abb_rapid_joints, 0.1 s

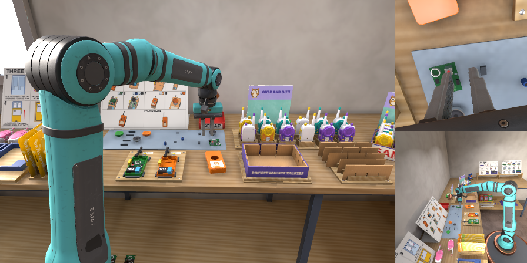R joints -28 5 104 1 71 -33, 621 304 63, 0 1 -100, -88 48 1, 21. Base. Camera 97 -479 523, 47 77 -43, 85 -53 -2
MoveAbsJ [-28.3,5.3,103.6,0.6,70.7,-33.5], vmax, fine, tool0;
g_MoveTo 21.3;
Set_base [0.0,0.0,0.0];

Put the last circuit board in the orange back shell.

MoveAbsJ [-27.5,7.7,102.2,0.1,70.0,-34.7], vmax, fine, tool0;
Set_base [0.1,-0.1,0.0];
